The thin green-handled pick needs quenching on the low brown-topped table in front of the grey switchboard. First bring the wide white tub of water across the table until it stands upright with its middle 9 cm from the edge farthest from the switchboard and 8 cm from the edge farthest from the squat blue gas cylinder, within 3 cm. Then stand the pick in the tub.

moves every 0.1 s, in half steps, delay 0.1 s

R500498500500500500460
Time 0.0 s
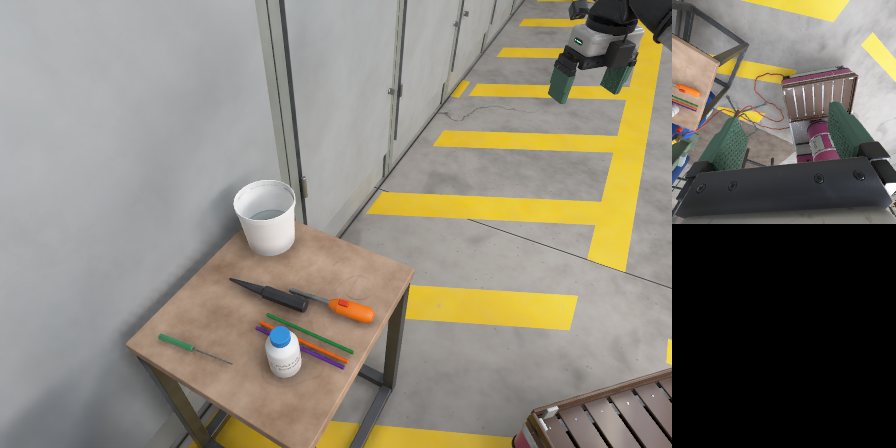C545 R606602427500600500597500525094e618560407

R490502500500498500460
R474508499500496500460
R447514499500492500460
R423522498500486498486
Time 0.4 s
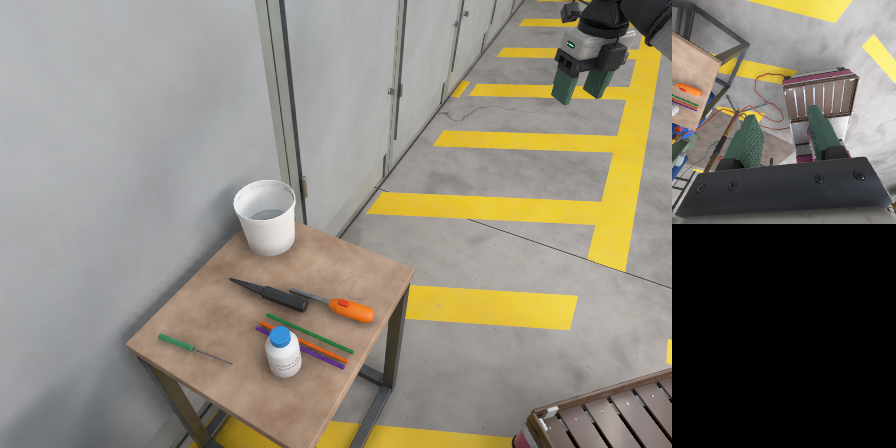C545 R601604427500600500596500527054e615561407

R407528499502484498500
R401530498502484498500
R399528496500482500500
R399530498500482500500
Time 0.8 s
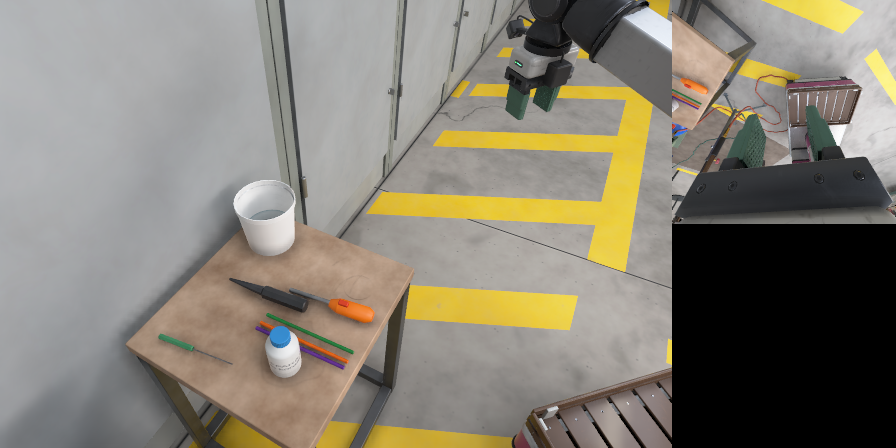C545 R581610427502600502592497539040e597566407

R399530498502482500500
R399530498502482500500
R399530498500484500500
R399530498500484498500
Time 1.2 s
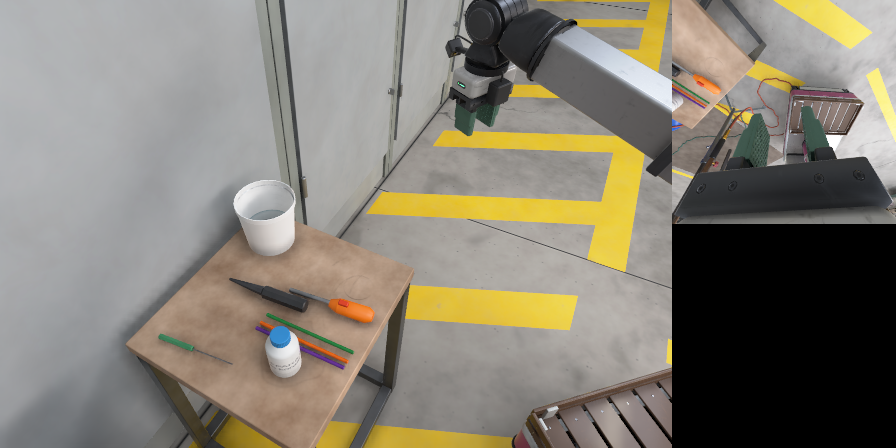C545 R558618426502600503586496551040e576572407

R399528498502482498500
R397530496502482500500
R399530496500482500500
R399528498500484500500
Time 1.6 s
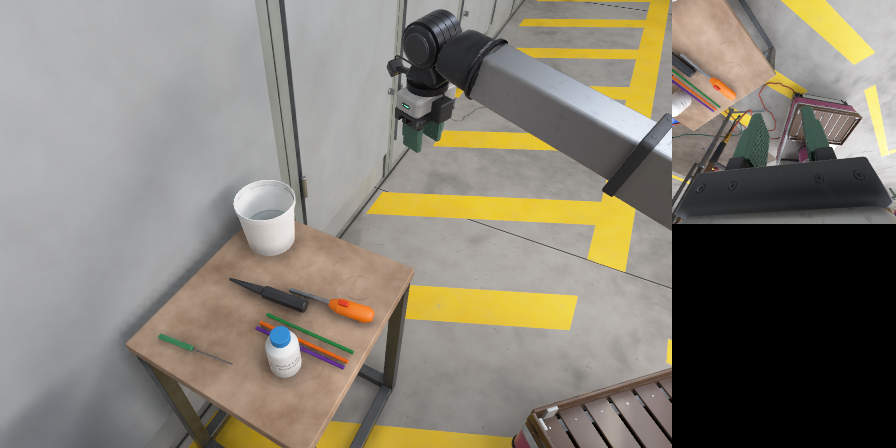C545 R535625426503600504579495562040e554578407

R399530498502484500500
R399530498502482498500
R399528498500482498500
R399528498500484500500
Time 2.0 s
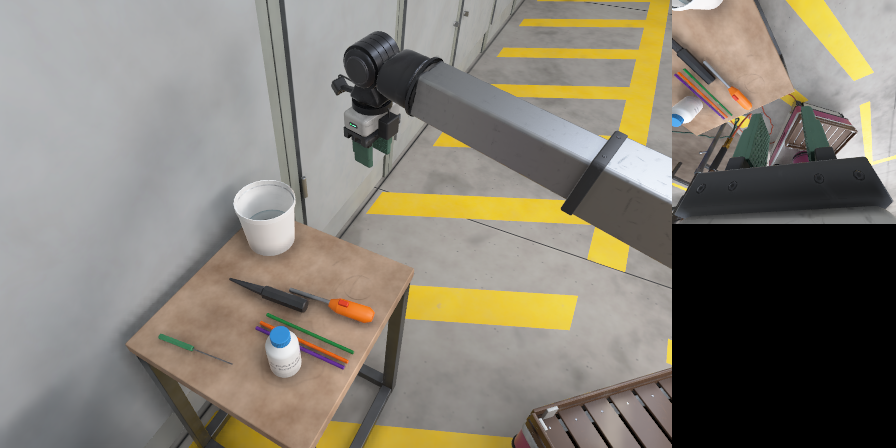C545 R512632425504600506570493571040e532584407

R399530498500482500500
R399528498502482500500
R399528498502484500500
R401530496500484498500
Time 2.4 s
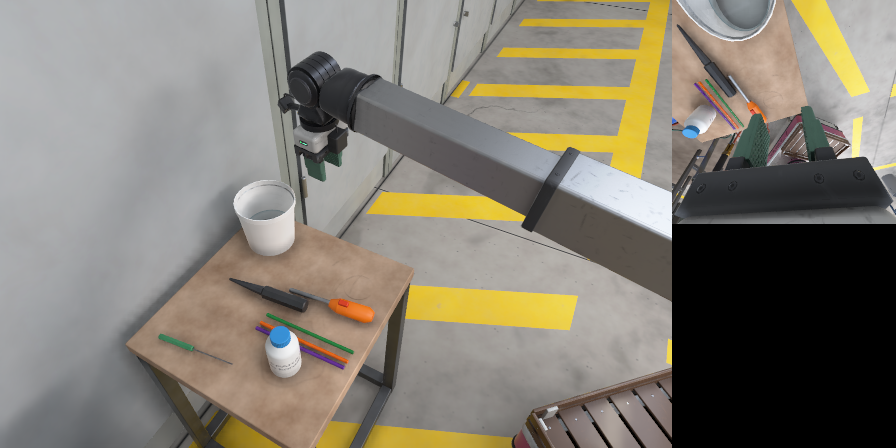C545 R490639425504600507560492580040e511590407

R399530496500482498500
R399528498502482500500
R401526498502482500500
R405526499500484500500
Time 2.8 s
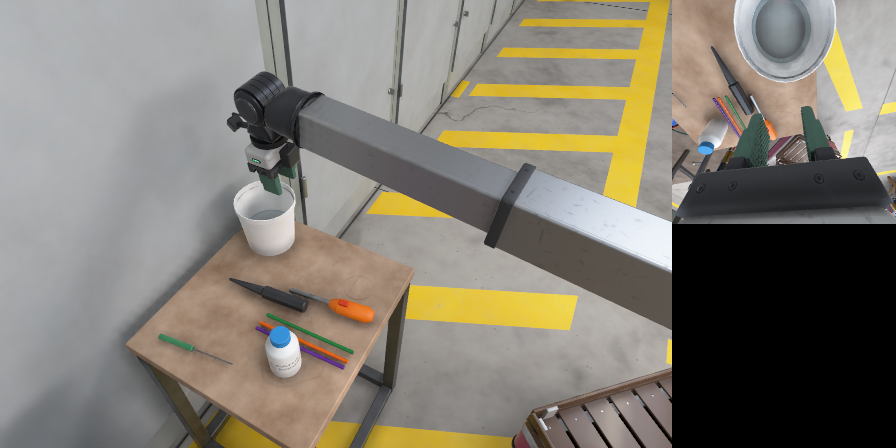C545 R467646424504600509548490587040e489596407

R421522498500488500500
R443516498502490500500
R469506501
R490500500500498500500
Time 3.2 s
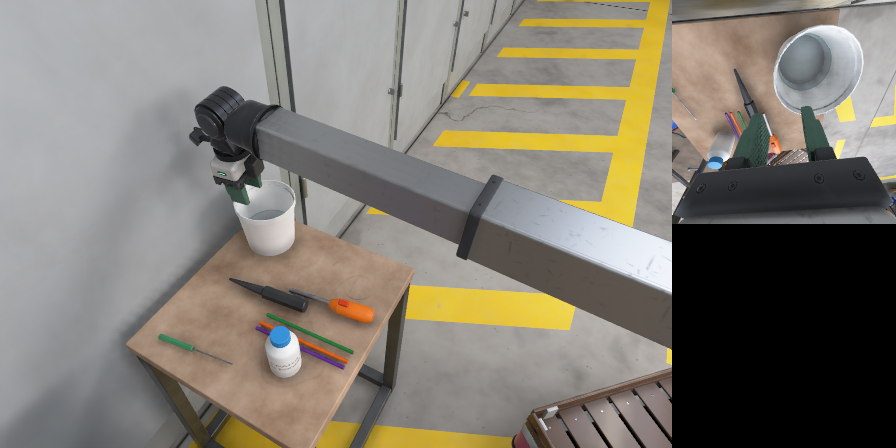C545 R452651424504599510540489591040e472601407

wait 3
R500496500
hold
R502494500
hold
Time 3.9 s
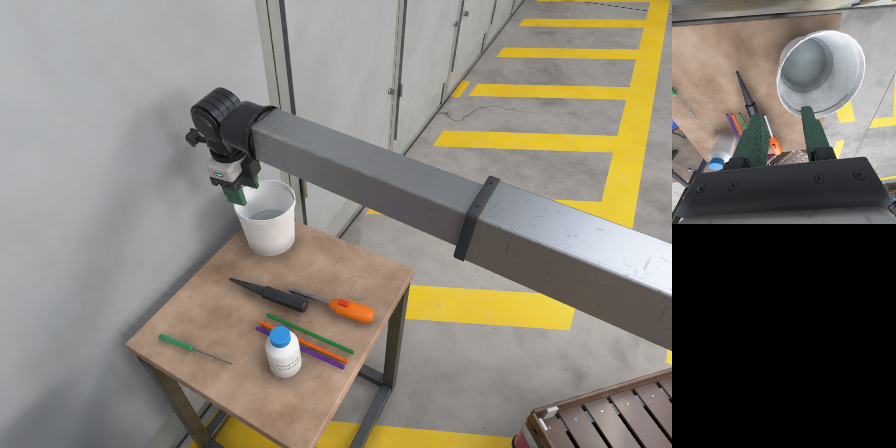C545 R451651424504599510540489591040e470602407

R502494502
hold
hold
R500510500
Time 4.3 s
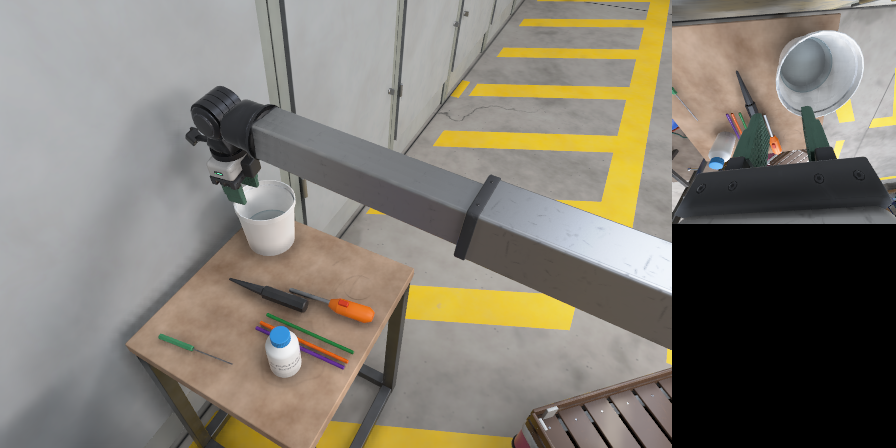C545 R451651424504599510540489591040e470601407

R500526498
R500546498
R498562500
R498566502
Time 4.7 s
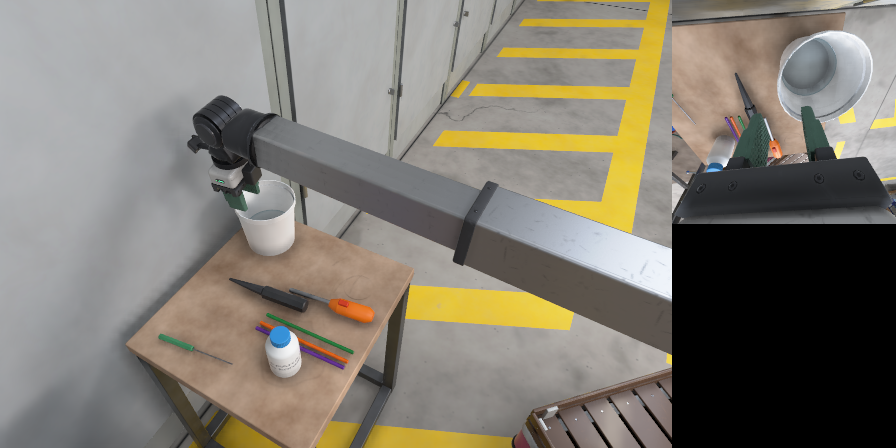C545 R451657424504599510540489591040e470607407

R500562502
R503560505
R503556507
R503544505
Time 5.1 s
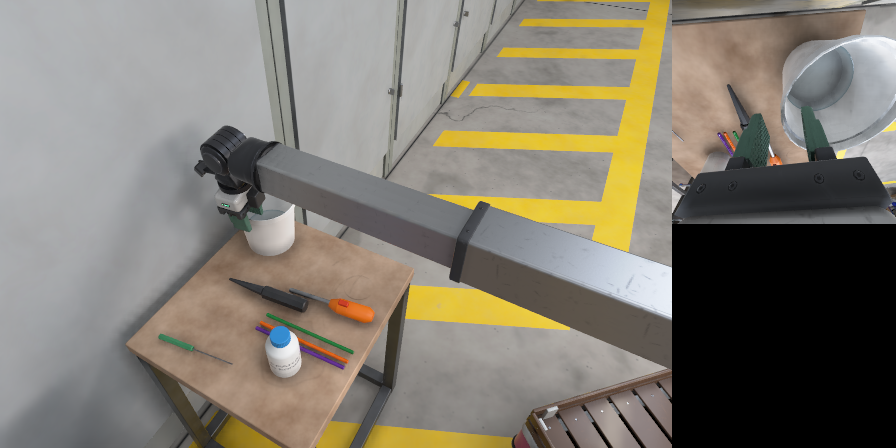C545 R450672424504599510540489591040e470620407

R504532503
R502514502
hold
hold
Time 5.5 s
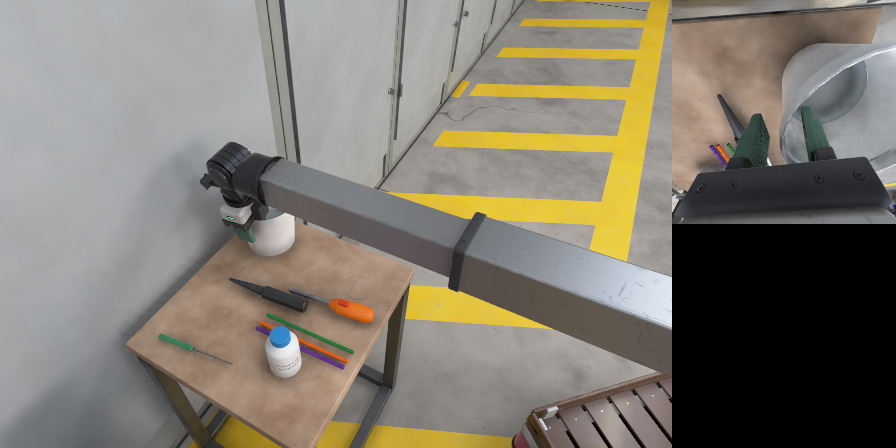C545 R451679425504599510540489591040e470627408

hold
R502496500500500500460
hold
hold
hold
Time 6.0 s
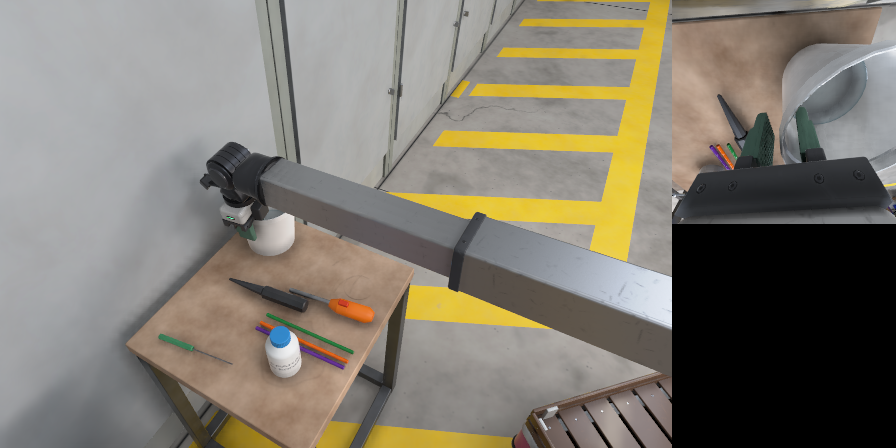C545 R451679425504599510540489591013e470627408

hold
hold
R500490500
R502478500
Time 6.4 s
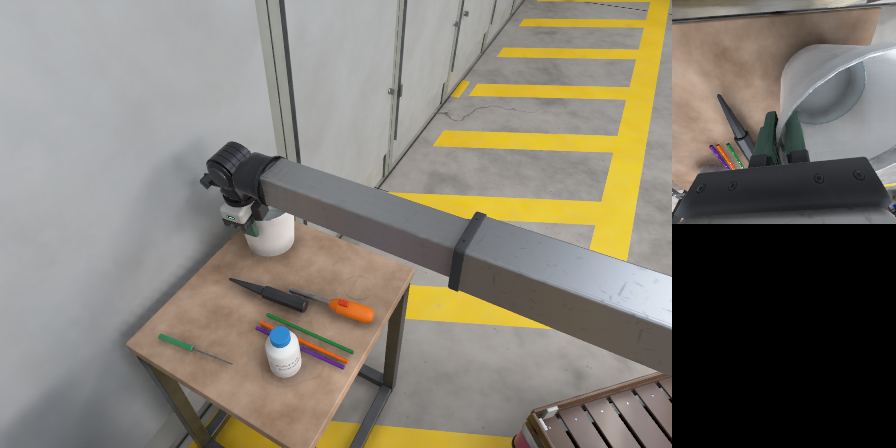C545 R451679425504599509540490591009e470627408

R504464503
R502460502
R502466502
R502480500
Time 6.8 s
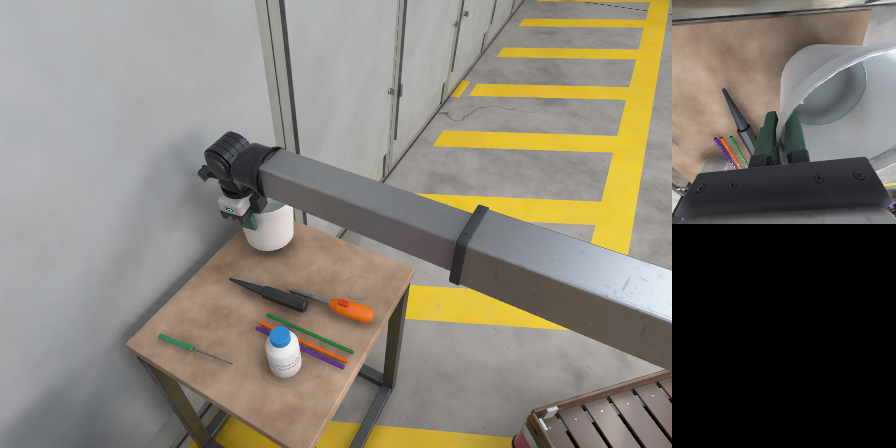C545 R451673425504600509540490591009e470622408

hold
hold
hold
hold
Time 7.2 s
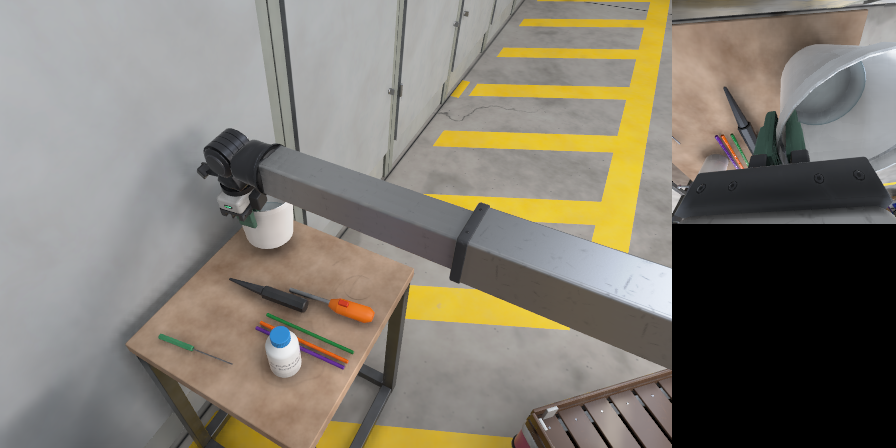C545 R451672425504600509540490591009e470621408

R515494495
R531494485
R552494473
R566494463
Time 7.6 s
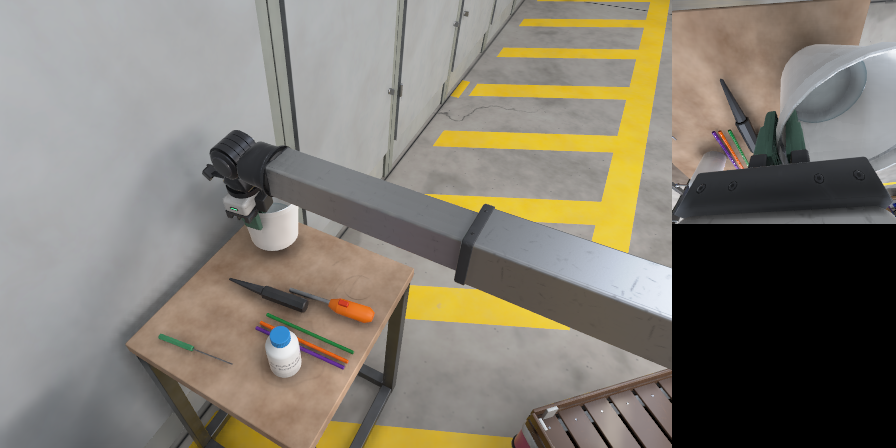C545 R455672423504600509540490591009e473621406

R579494457
R584494454502500498500
R585496455
R585496455
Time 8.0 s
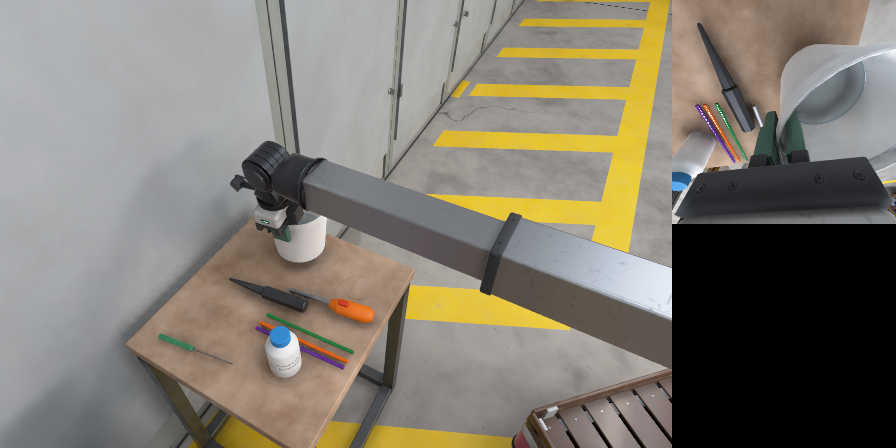C545 R472672413504599509540490591009e489621397

R585494455
R584494454
R584496454
R581496456
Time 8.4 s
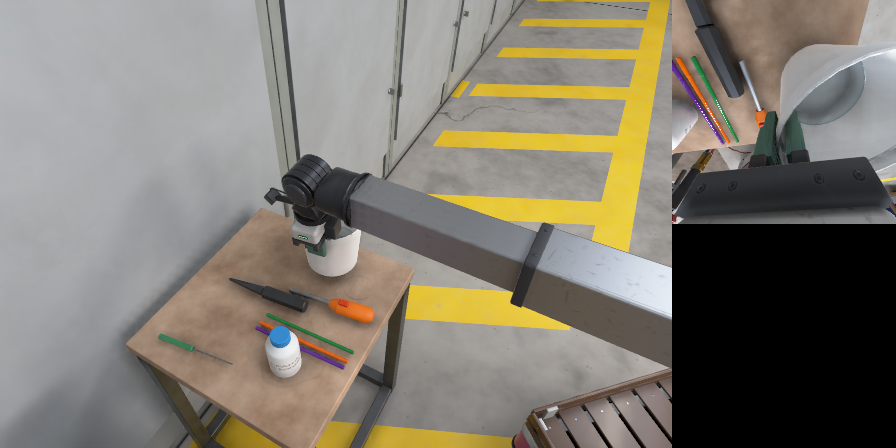C545 R490672402504599509540490591009e507621386

R570502464
R552510471
R531520483
R516526493
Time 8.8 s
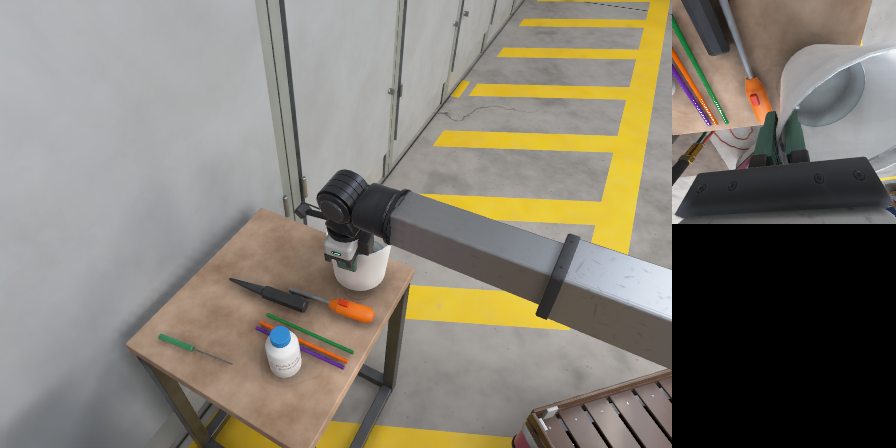C545 R504675395504599509540490591009e522623377

R506520499
R502512498500500500531
R502502500
hold
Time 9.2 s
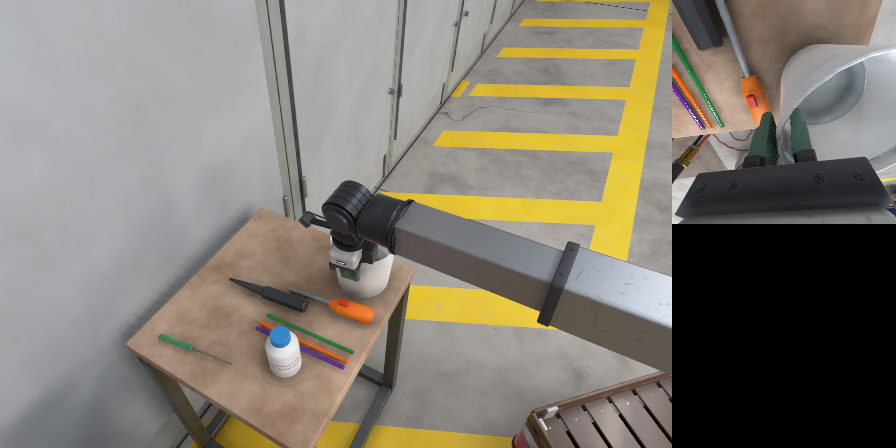C545 R505679394504599509540490591033e524627376

hold
hold
hold
hold
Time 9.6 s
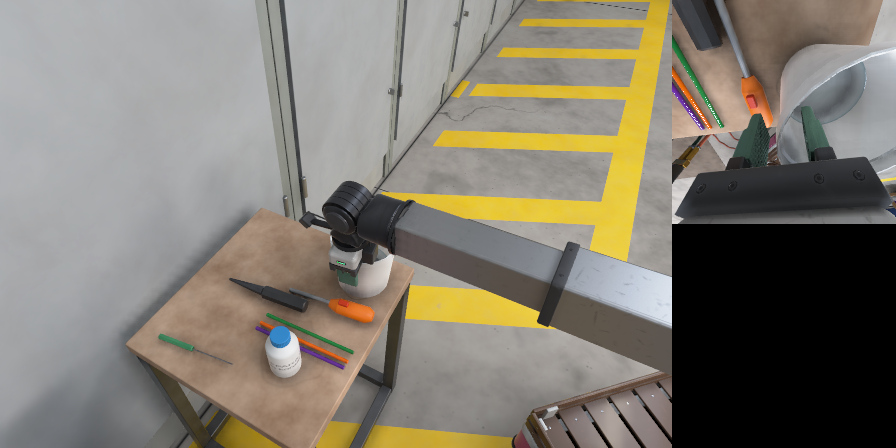C545 R505679394504599509540490591040e524627376

hold
R502500500
hold
hold
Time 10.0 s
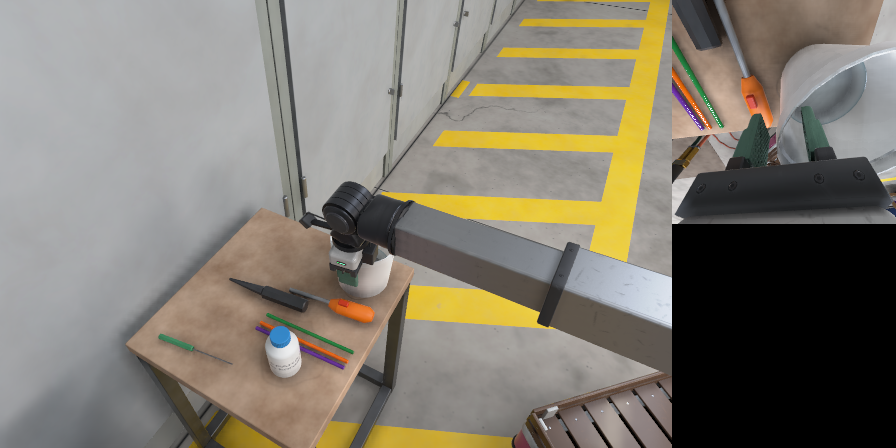C545 R505680394504599509540490591040e524628376

hold
R500478500
R498458498
R497434493
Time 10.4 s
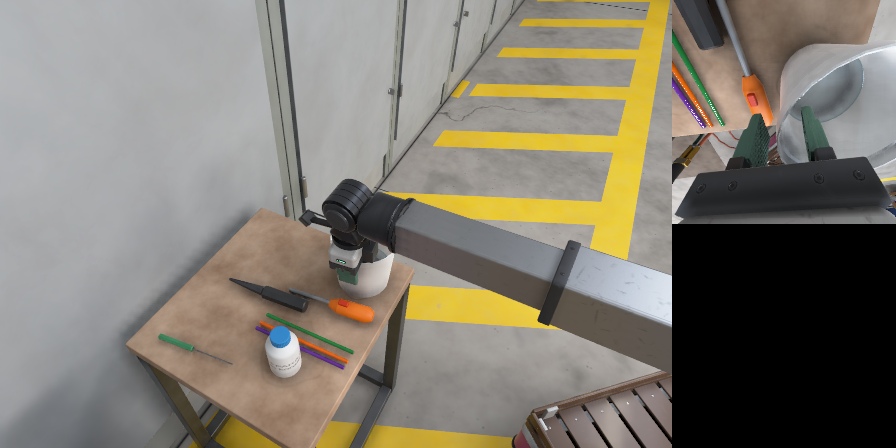C545 R505677394504599509540490591040e524626376

R488420490
R458434482
R427460475498498502500
R408486471496498501500
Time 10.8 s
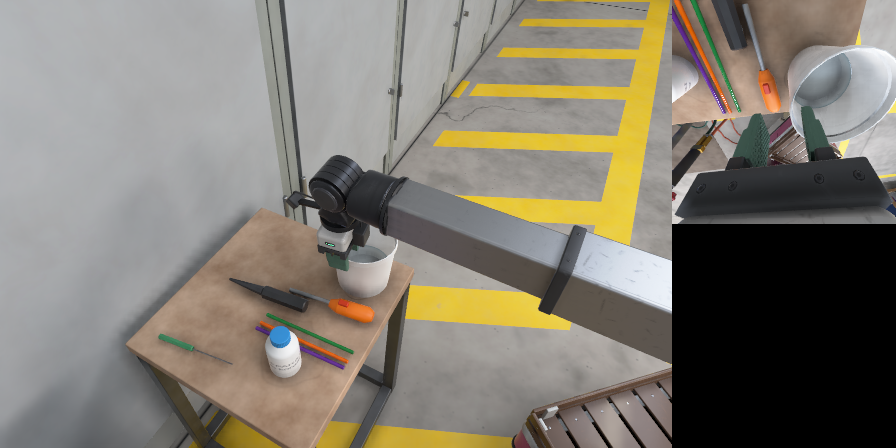C545 R498663391504599509540490591040e520614374

R401500472496498501500
R401506472
R401508472498498502500
R401508472495498503500
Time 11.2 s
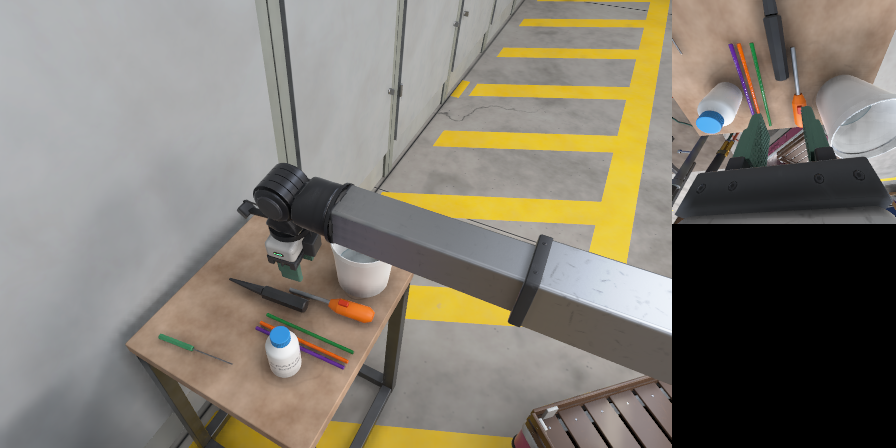C545 R476664384503600507539492592040e500613370

R399508472
R401512472496500501500
R402518470496498501500
R405522473
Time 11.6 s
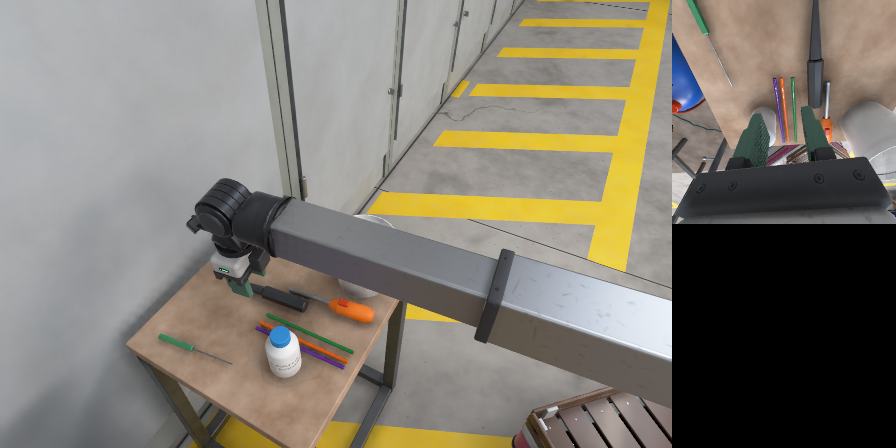C545 R454667378502600504538495592040e479615367

R405526473497498504500
R407532473
R409538475496500501500
R413540474496500501500
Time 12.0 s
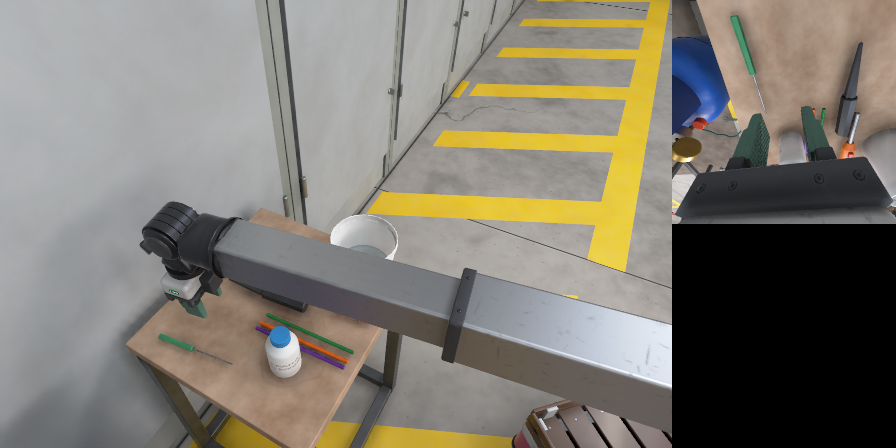C545 R433674372501600502537497593040e459621363

R423538478498498502500
R440526483498498502500
R459516489
R481508494
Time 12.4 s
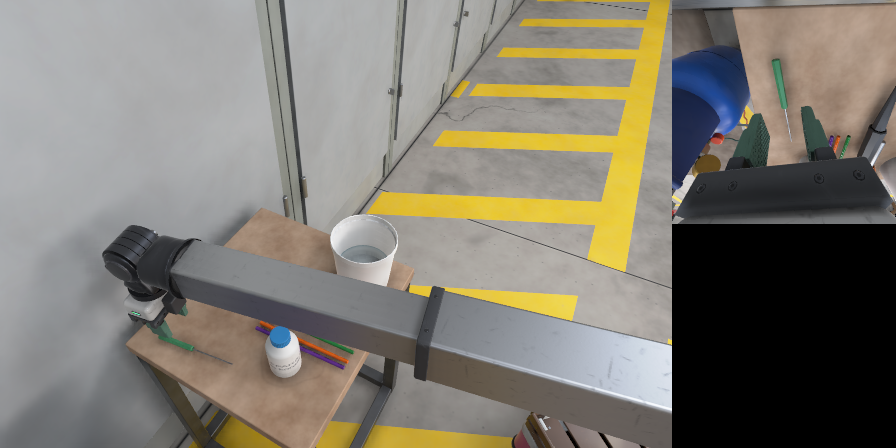C545 R418682368500600500536500593040e442629360

R496500499500500502500
hold
R502496500
R498500502
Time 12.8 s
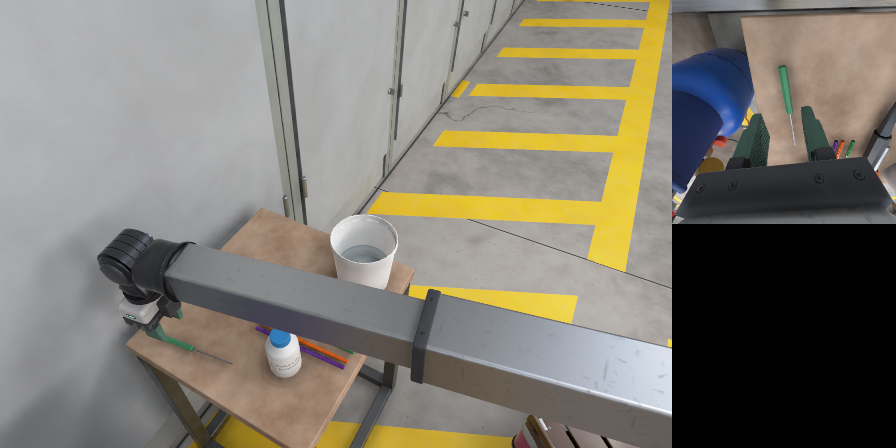C545 R416683368500600500536500593040e440630360

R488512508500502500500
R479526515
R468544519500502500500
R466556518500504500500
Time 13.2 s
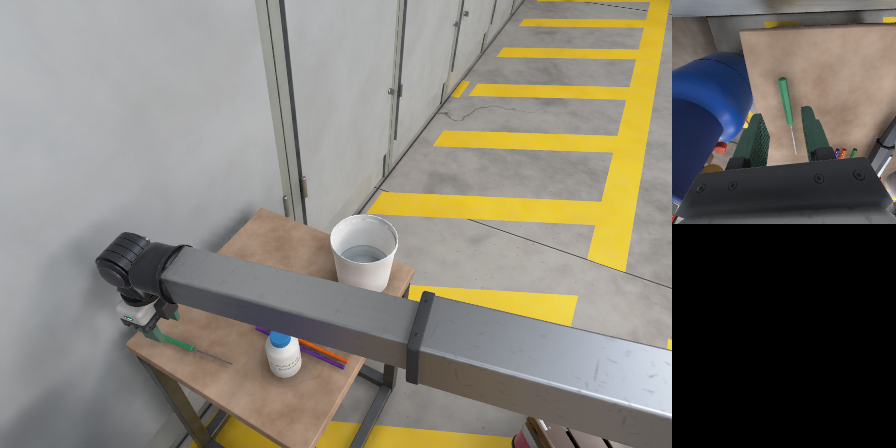C545 R413687370500600500537500593040e437633361

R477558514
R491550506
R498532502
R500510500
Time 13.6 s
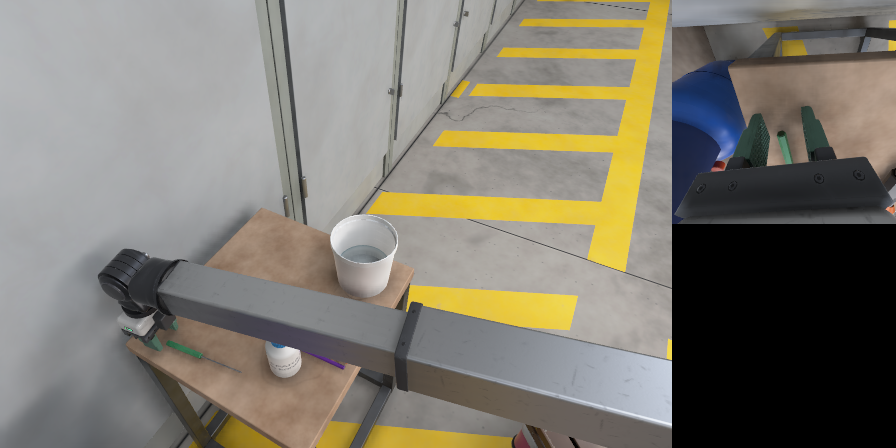C545 R408700372500600500539500592040e432645364

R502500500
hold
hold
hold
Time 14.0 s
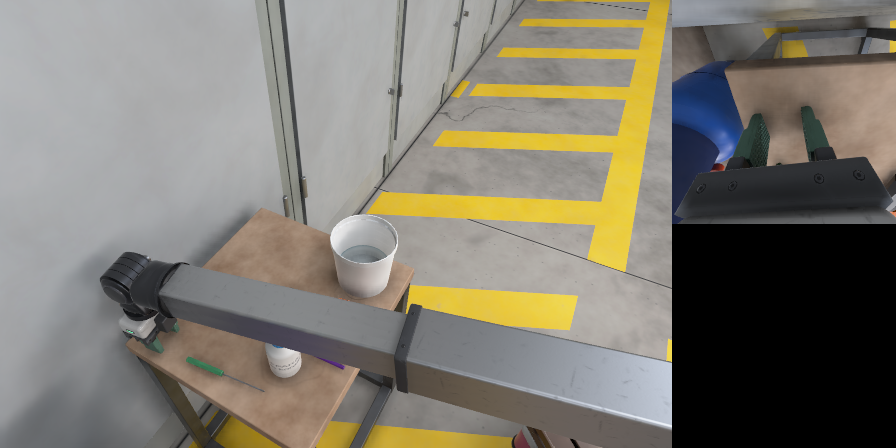C545 R408701372500600500539500592040e432647364

R502478498
R507462495
R531462477500502500500
R555472457
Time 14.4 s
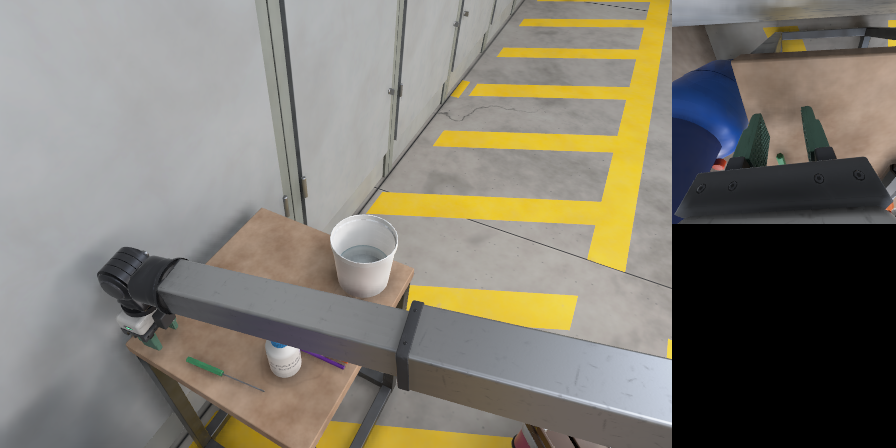C545 R410696371500600500539500592040e432643363

R569486445500504500500
R568502447
R549522464498502500500
R524536482
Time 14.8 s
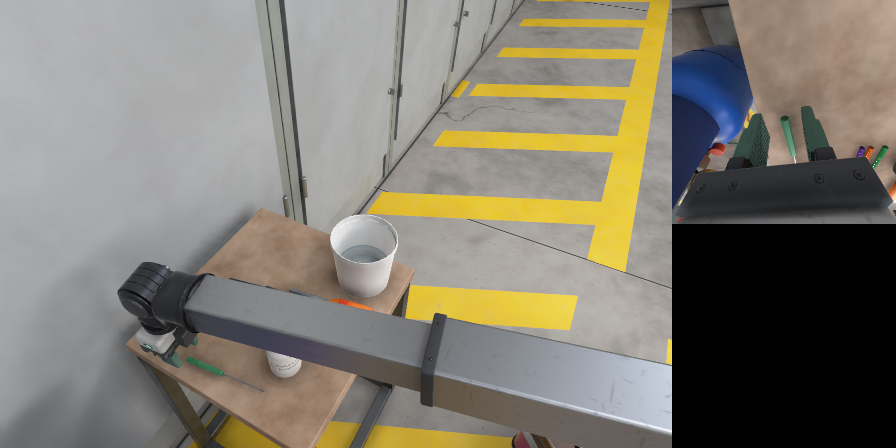C545 R423695360500600500541500591040e446641353

R507528493
R502510498
hold
R500498502
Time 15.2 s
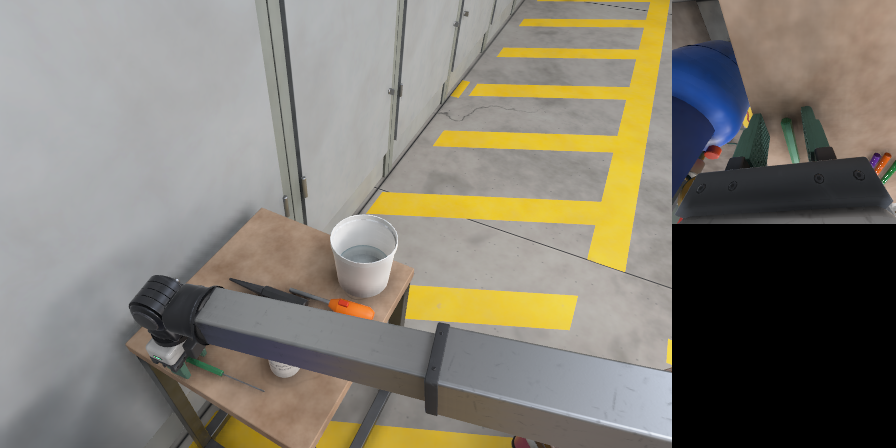C545 R425700358500600500541500591040e448646351

hold
hold
R502496500500500500460
hold
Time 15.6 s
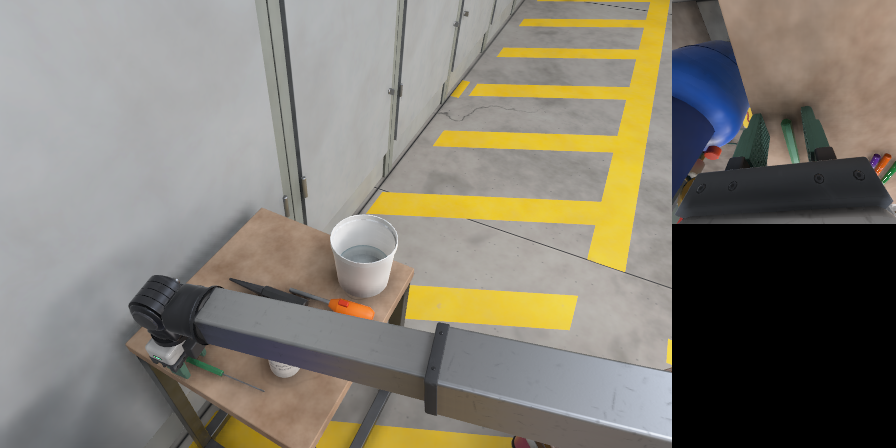C545 R425701358500600500541500591040e448647351

hold
hold
R500494500
R502482500
R504464501
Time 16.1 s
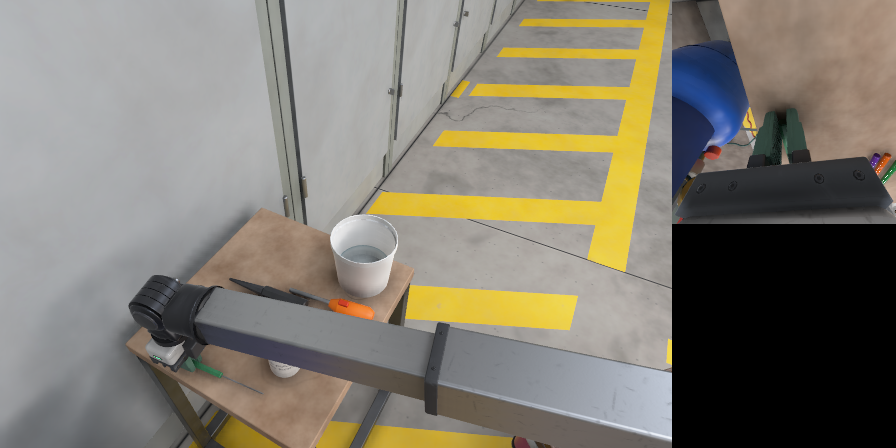C545 R425700358500600500541500591010e448646351

R509442506
R513430508
R515440509
R515458509
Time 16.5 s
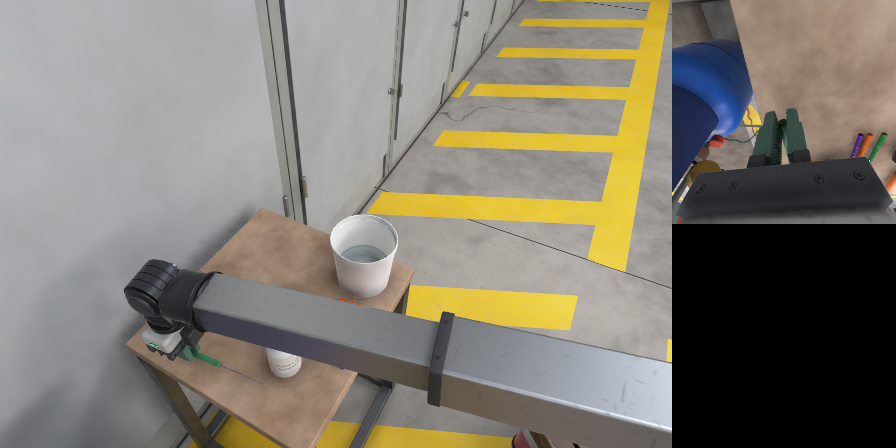C545 R426690359500600500541500591010e450637352

R509476506
R504490503
hold
R502496500
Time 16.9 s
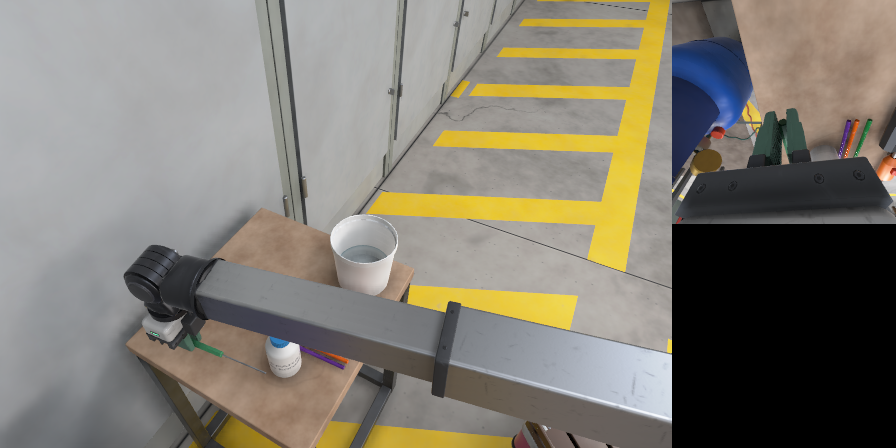C545 R428684360500600500541500591010e452632352

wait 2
R503480505503500505500
R505458507506502511500
R510434510509502518500
R514414513512502523500
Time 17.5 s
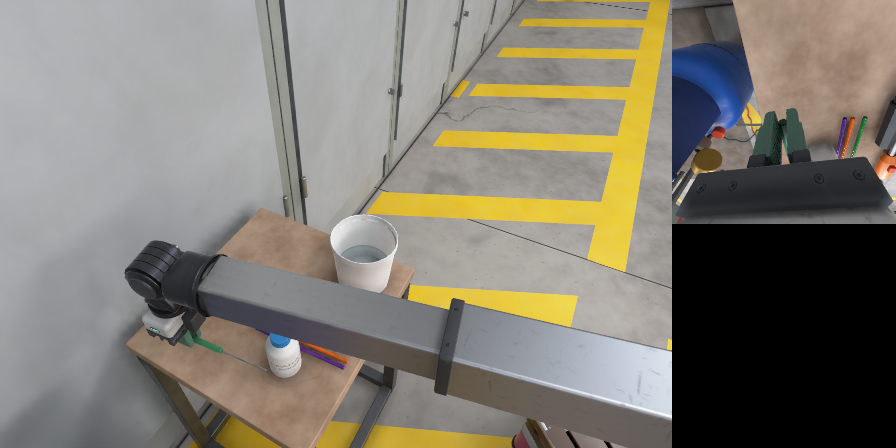C545 R429680361496600502542500591010e454628352

R518400515513504527500
R521396516513504529500
R529398519513502531500
R538404525513502531500
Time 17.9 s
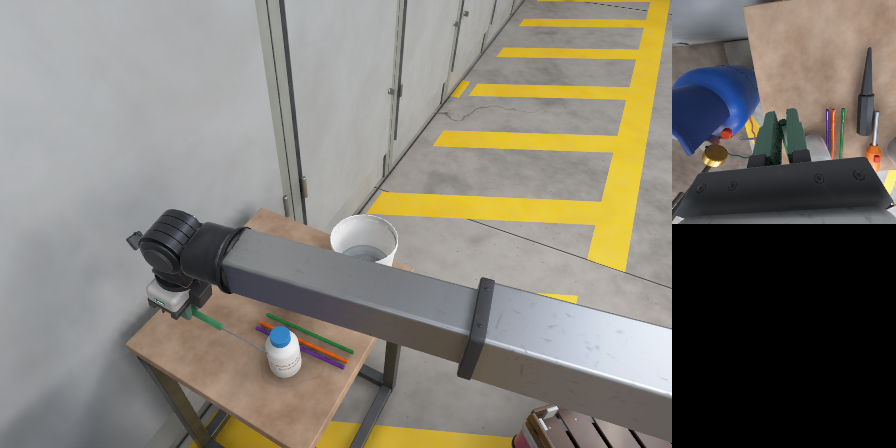C545 R432660364478597512544499590010e467611350

R548414535512502533500
R561428546512502533500
R570442553514502533500
R575452556517502531500
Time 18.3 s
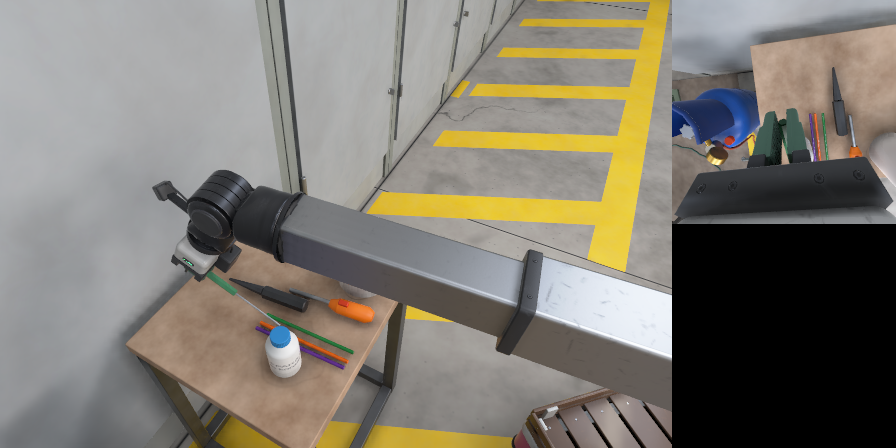C545 R442642371456587521545501589010e487599352

R581458557517504531500
R581460555519504530500
R583462556519506528500
R585464556519506528500
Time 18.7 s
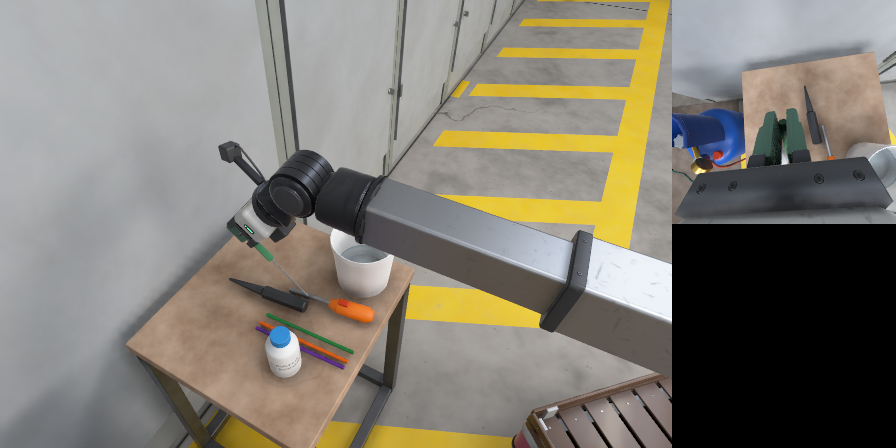C545 R460632383438571533547500588010e512598356

R588466555521508530500
R590468553521508530500
R592472551521510528500
R592476551519510528500
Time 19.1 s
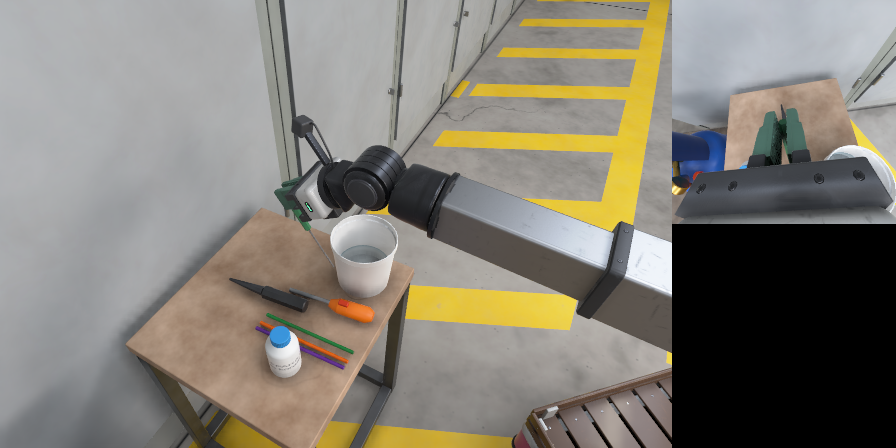C545 R479625395426550546551497586010e536601360

R591480547519510528500
R593488545519510530500
R590510533519510530500
R584538517519510528500
